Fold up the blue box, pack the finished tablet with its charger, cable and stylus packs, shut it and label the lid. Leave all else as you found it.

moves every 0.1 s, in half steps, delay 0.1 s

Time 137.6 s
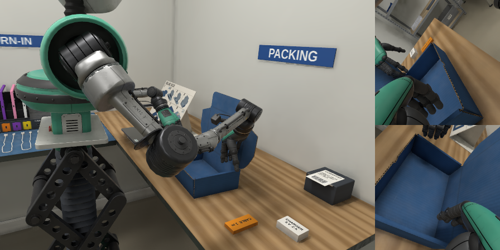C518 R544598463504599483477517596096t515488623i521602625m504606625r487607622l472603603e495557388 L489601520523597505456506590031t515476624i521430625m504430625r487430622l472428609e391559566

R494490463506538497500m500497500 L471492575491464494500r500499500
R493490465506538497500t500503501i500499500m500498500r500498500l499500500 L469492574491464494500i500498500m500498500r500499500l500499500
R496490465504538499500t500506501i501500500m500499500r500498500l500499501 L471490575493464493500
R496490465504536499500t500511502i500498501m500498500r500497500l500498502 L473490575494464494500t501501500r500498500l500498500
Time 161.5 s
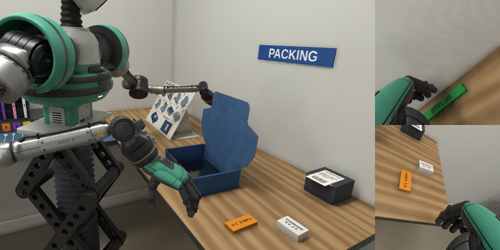C518 R495590385500600501600500501073t515503625i521591626m504591625r487591622l473593608e390551362 L550604609496599512414503448096t515512623i521394624m504394625r488393622l472396602e447555582

L521538524
L509514508
hold
hold
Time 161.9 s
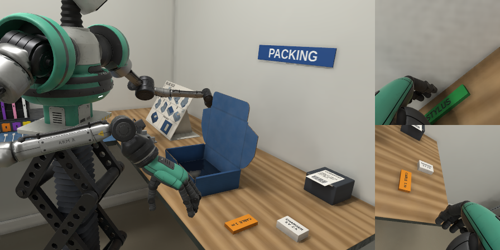C518 R496590386500600501600500501073t515503625i521591626m504591625r487591622l473593608e390551362 L555613614496599512414503448096t515512623i521394624m504394625r488393622l472396602e453555578

L507520504
L514538508
L514544506500502500500
L510538501
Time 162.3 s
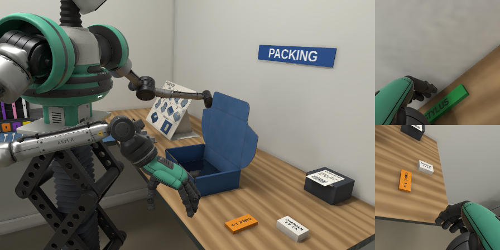C518 R495590385500600501600500501073t515503625i521591626m504591625r487591622l473593608e390551362 L556616615497599513414504448096t515512623i521394624m504394625r488393622l472396602e456555576

L504534501
L500528500
L500516500
L500504500
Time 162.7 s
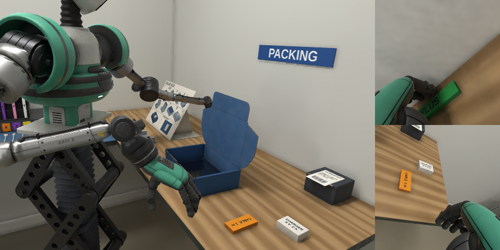C518 R495590385500600501600500501073t515503625i521591626m504591625r487591622l473593608e390551362 L558624615497599513414504449096t515512623i521394624m504394625r488393622l472396602e460555573

hold
Lt500498501i500503501m500503500r500503500l500502501
Lt500496501i500505501m500505500r500505500l500504502
Lt500495501i500504501m500505500l500504502
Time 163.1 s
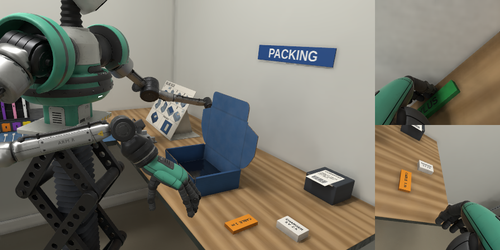C518 R495590385500600501600500501073t515503625i521591626m504591625r487591622l473593608e390551362 L558624615497599513414504449096t515511623i521396625m504395625r488395622l472398604e460555572

Lt500493501i500506500m500505500r500504499l500505502
Li500505500m500505500r500504500l500505502
Li500505500m500505500r500504500l500505502
Li500505500m500505500r500505500l499506501
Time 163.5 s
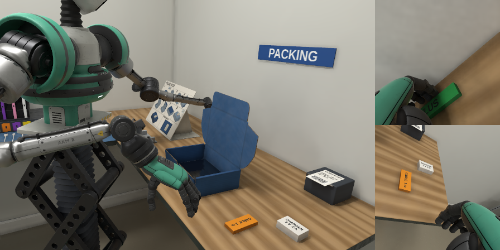C518 R495590385500600501600500501073t515503625i521591626m504591625r487591622l473593608e390551362 L558624615497599513414504449086t515504625i521403625m504402625r488401622l473409608e460555572

Li500505500m500505500l499505500
Lt500499499i500505500m500505500r500504500l499502500
Lt500497499i500505500m500505500r500505500l500500499
Lt500496500i500505500m500505500r500505500l500503500
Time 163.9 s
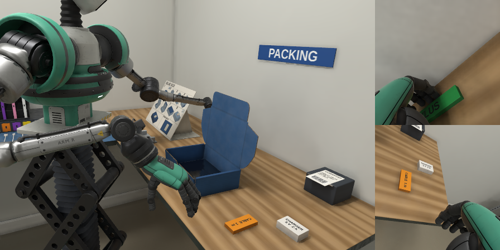C518 R495590385500600501600500501073t515503625i521591626m504591625r487591622l473593608e390551362 L558624615497599513414504449078t515502625i521409625m504408625r488406622l473415610e460555572

Lt500495500i500505500m500505500r500505500l500504500
Lt500494500i500505500m500505500r500505500l500504500
Li500505500m500505500r500505500l500503500
Lt500495500i500505500m500505500r500505500l500504500
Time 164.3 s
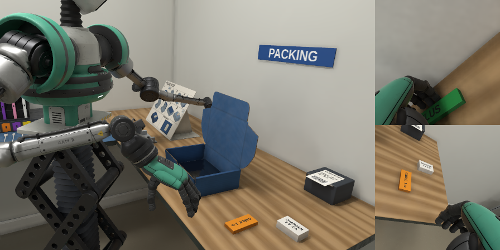C518 R495590385500600501600500501073t515503625i521591626m504591625r487591622l473593608e390551362 L558624615497599513414504449066t515497624i521416625m504415625r488413622l473419609e460555572

Lt500494500i500505500m500505500r500505500
Lt500494500i500505500m500505500r500505500l500503500
Lt500494500i500505500m500505500r500505500l500504500
Lt500494500i500505500m500505500r500505500
